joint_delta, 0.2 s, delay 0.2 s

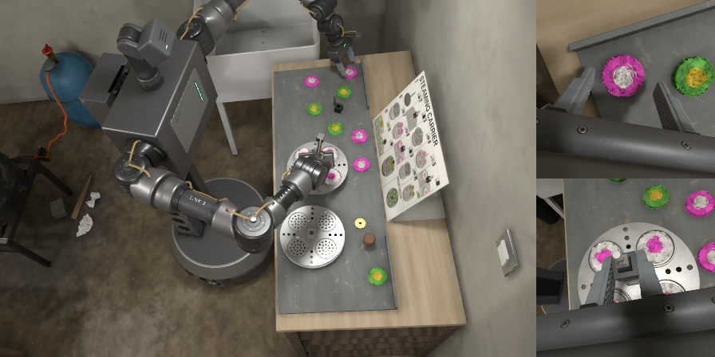R joints 87 17 -98 90 -42 20 -117, 504 59 146, -20 68 -71, 96 28 0, 26. L joints 99 70 -125 94 -43 -2 -81, 525 533 55, 35 -8 -93, -23 -97 0, 72. Torso joints 732. Camera 744 -729 1506, -24 43 -87, 96 26 -14

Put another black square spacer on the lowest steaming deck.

R455492476469525485457490 L500500500501500500500500
